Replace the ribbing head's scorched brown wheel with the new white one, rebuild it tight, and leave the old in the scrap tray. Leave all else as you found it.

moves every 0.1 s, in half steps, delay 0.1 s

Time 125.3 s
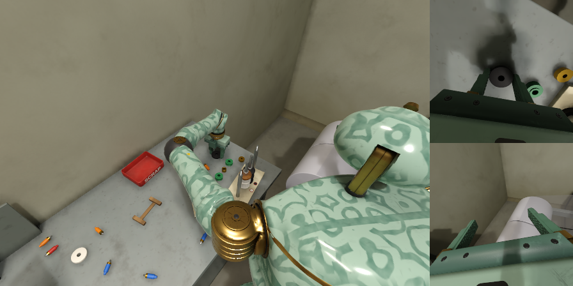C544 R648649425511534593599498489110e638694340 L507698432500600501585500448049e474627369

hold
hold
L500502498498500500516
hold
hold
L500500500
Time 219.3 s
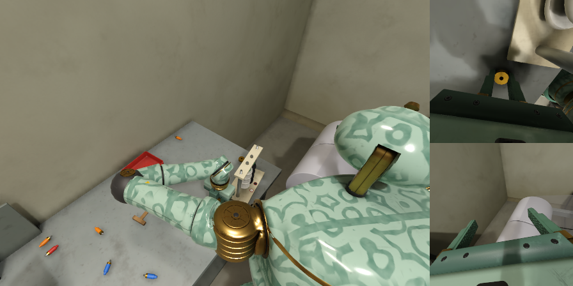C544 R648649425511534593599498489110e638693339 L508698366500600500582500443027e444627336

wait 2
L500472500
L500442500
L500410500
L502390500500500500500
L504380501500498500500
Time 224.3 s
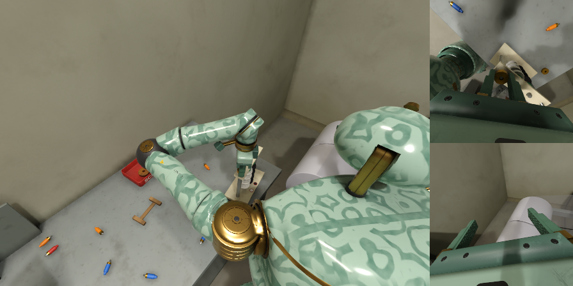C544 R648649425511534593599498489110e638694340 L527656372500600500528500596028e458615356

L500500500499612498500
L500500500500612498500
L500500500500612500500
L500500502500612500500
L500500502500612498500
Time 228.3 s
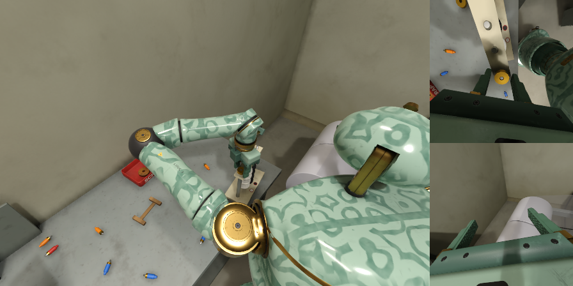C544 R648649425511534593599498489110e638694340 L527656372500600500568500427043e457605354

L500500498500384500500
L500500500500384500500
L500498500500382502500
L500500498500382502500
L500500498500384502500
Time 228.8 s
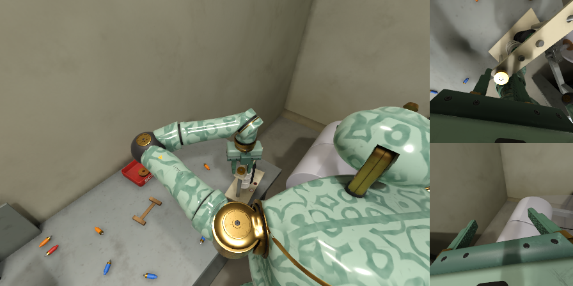C544 R648649425511534593599498489110e638694340 L527657372500600500599500515043e457609355

L500500500501384502500
L500498500500384502500
L500500498500382500500
L500500498500382500500
L500500498500388502500
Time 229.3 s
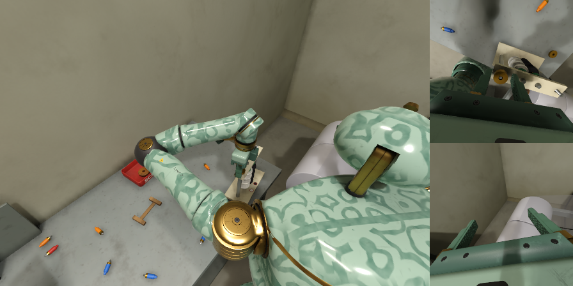C544 R648649425511534593599498489110e638694340 L527657372500600500534500594043e458615356

L500500498500414502500
L500500500500442500460
L500500500500470500460
L500498500500490500472
hold
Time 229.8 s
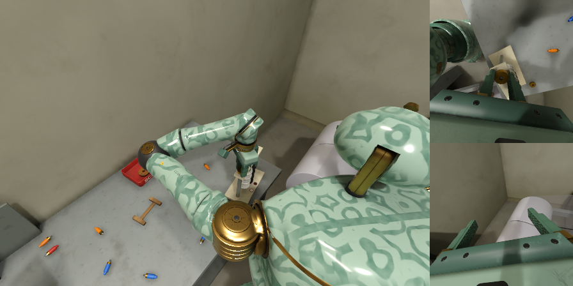C544 R648649424511534593599498489110e638694340 L527657372500600500466500594028e458620357

hold
hold
L500498500500548500500
L500498500500594500500
L500498500500616500500
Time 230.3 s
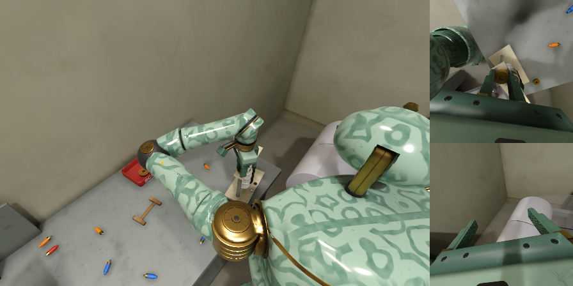C544 R648649425511534593599498489110e638694340 L527657372500600500498500600028e458617357

L500498500500618498500
L500498500500618498500
L500498500500618498500
L500498502500616498500
L500498502500616498500
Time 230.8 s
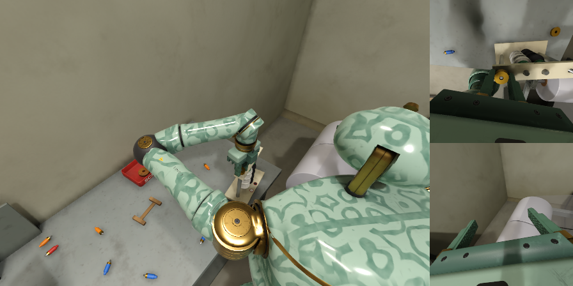C544 R648649425511534593599498489110e638694340 L527657372500600500587500550028e457611355

L500498502500616498500
L500498502500616498500
L500498502500616498500
L500498502500616498500
L500498502501616496500
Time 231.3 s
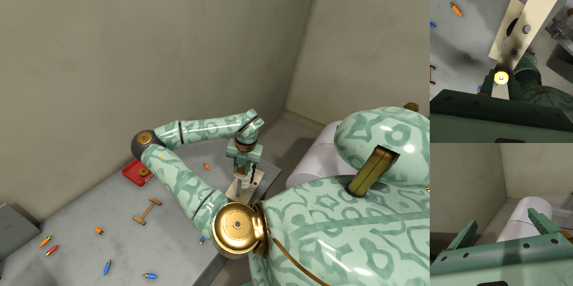C544 R648649424511534593599498489110e638694340 L527657372499600500590501457028e457607355

L500498502501616496500
L500498502500618498500
L500498502499618498500
L502498500499616498500
L502498500499616498500
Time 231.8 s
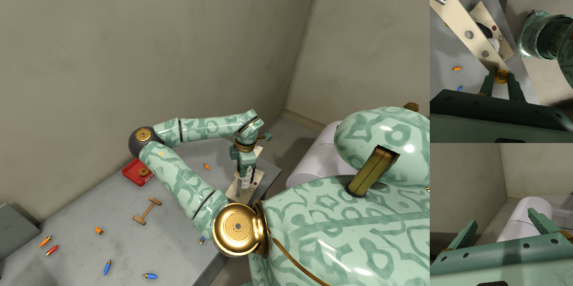C544 R648649424511534593599498489110e638694340 L527657372500600500496500400028e457602353

L500498500500616500500
L500498500500616500500
L500498500498616500500e502478492
L500498500500618498500
L500498500500618498500
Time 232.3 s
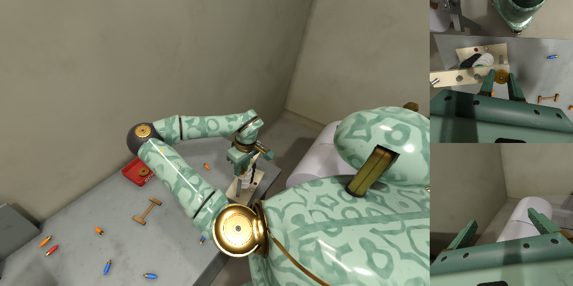C544 R648649425511534593599498489110e638694340 L527657372500600500410500456028e458598352

L500498500500612500500
L500498500500592500500
L500498500500568500515
L500498500500536500500
L500498500500512500500
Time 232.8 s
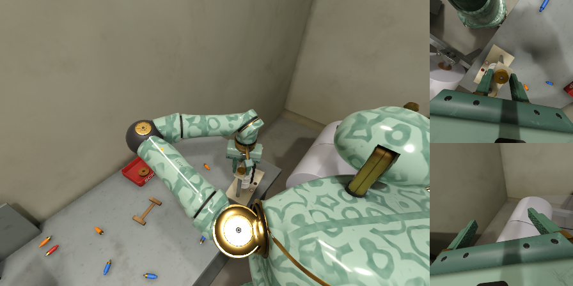C544 R648649425511534593599498489110e638694340 L527657372500600500404500527043e458596351

hold
L500500500500492500500
L500500498500452500500
L500500498500408500500
L500500498500386500500
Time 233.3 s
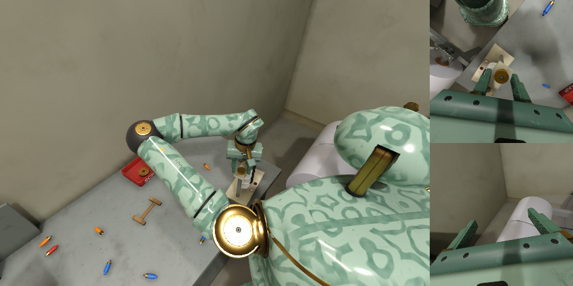C544 R648649425511534593599498489110e638694340 L527657372500600500400500494043e458597352

L500498500500384500500
L500498500500382500500
L500500498500382500500
L500500498500384502500
L500500500500384502500
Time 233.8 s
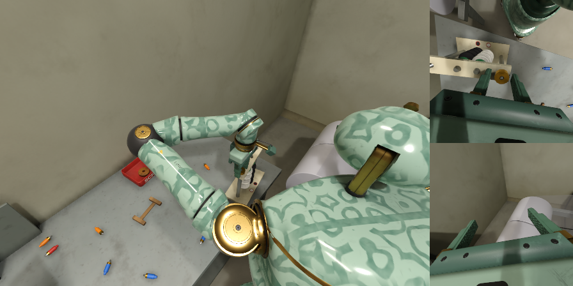C544 R648649425511534593599498489110e638694340 L527657372500600500457500410043e457601353

L500500500500382500500e500510502
L500500498502382500500
L499498498501382502500
L500498498500382502500
L500500500500384500500
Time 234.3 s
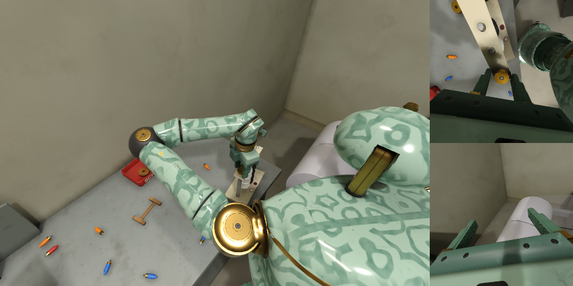C544 R648649425511534593599498489110e638694340 L527657372500600500560500420043e457604354

L500500500500384500500
L500500498500382500500
L500500498500382502500
L500500498500382502500
L500500500501384502500
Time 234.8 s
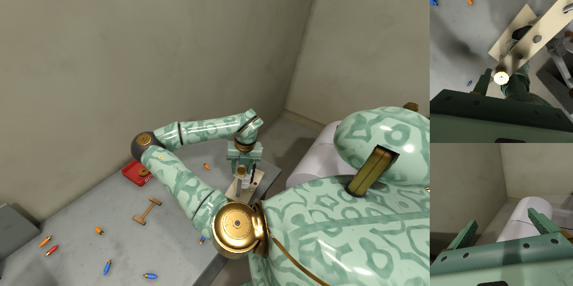C544 R648649425511534593599498489110e638694340 L527657372500600500599500515043e457610355

L500500498500384502500
L500498498500384500500
L500498500500382500500
L500500500500382502500
L500500498500382502500
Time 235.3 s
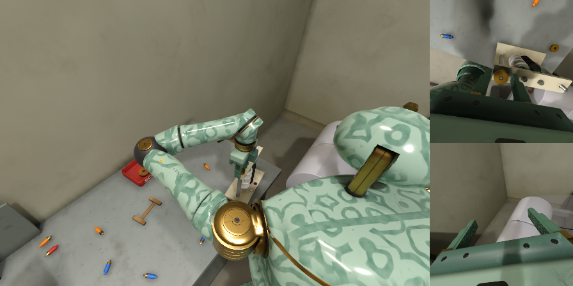C544 R648649425511534593599498489110e638694340 L527657372501600500544500590043e457614356

L500500498500388502500
L500500498500412502500
L500500500500442500460
L500500500500470500460
L500498498500490500460
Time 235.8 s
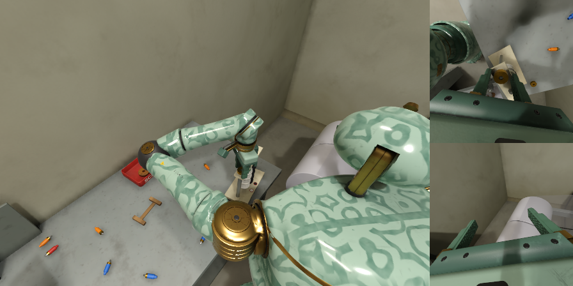C544 R648649425511534593599498489110e638694340 L527657372500600500466500594028e458620357

L500498500500500500490
L500498500500500500490
L500498500500500500490
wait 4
L500498500500548500500
L500498500500596500500
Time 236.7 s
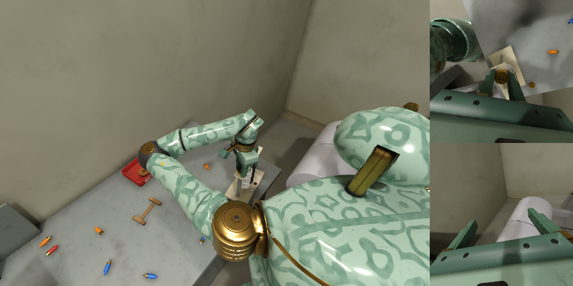C544 R648649425511534593599498489110e638694340 L527657372500600500469500595028e458619357

L500498500500614498500
L500498500500618498500
L500498500500616498500
L500498500500616498500
L500498502500618498500
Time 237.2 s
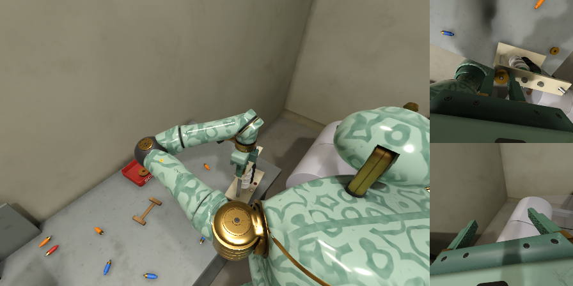C544 R648649425511534593599498489110e638694340 L527657372500600500566500575028e457613356

L500498502500616498500
L500498502500616498500
L500498502500616498500
L500498502500618498500
L500498502500616498500
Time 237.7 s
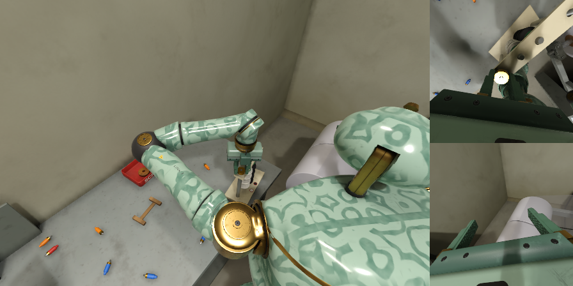C544 R648649424511534593599498489110e638694340 L527657372499600499597501478028e457607355

L500498502501616496500
L500498502501616496500e498476489
L501498502500616498500
L501498502500618498500
L501498502499618498500
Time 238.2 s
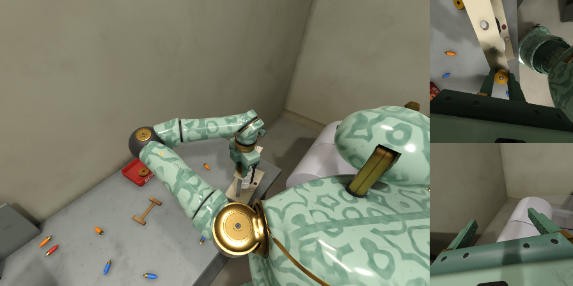C544 R648648424511534593599498489110e638693339 L527657372499600500538500407028e457603353

L500498500499616498500
L500498500499616498500
L500498500500616500500
L500498500500618500500
L500498500500616500500
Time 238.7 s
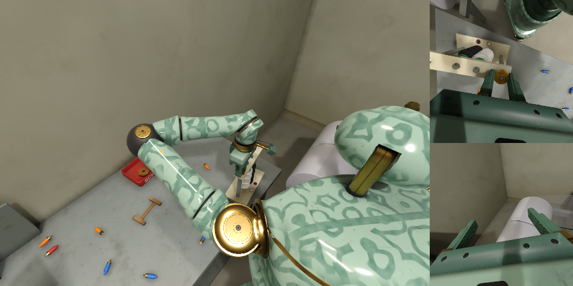C544 R648649425511534593599498489110e638693339 L527657372500600500429500430028e458599352

L500498500500616498500
L500498500500614498500
L500498500500592500500
L500498500500566500515
L500498500500538500500
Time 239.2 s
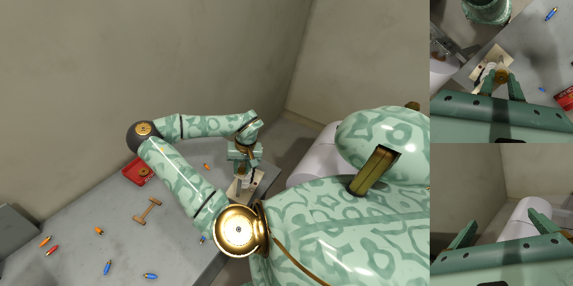C544 R648649425511534593599498489110e638693339 L527657372500600500401500517028e458596352

L500498500
hold
L500500498500490500500
L500500498500452500500
L500500498500410500500
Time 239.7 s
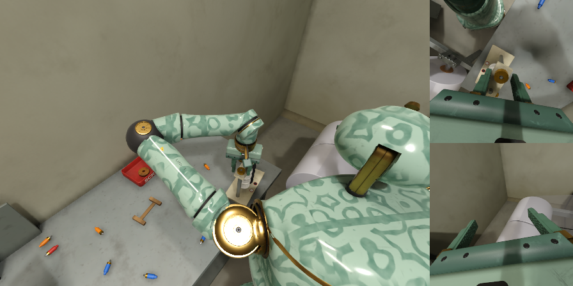C544 R648649425511534593599498489110e638693339 L527657372500600500402500522043e458597352

L500500500500386500500
L500498500500382500500
L500498500500382500500
L500500498500384500500e500508502
L500500498500384502500
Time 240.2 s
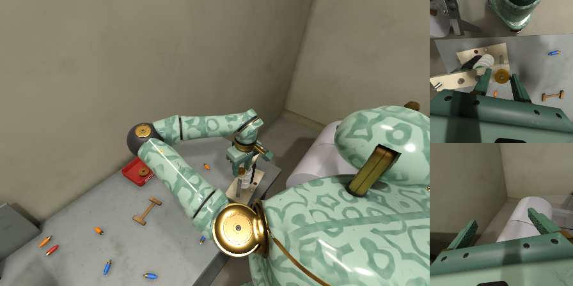C544 R648649425511534593599498489110e638693339 L527657372500600500424500435043e458600352

L500498500500382502500
L500498500502382500500
L499500498502382500500
L500500498500384500500
L500500498500384500500
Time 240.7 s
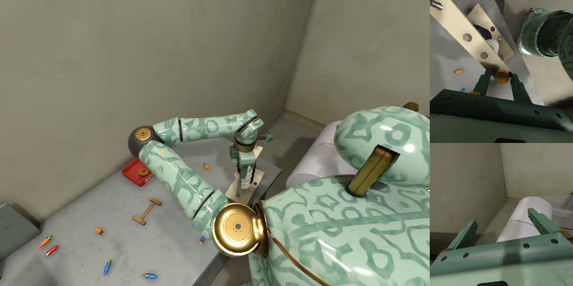C544 R648649425511534593599498489110e638694340 L527657372500600500531500405043e457604353

L500500500500382502500
L500500500500382502500
L500500500500382500500
L500500498500384500500
L500500498500382502500
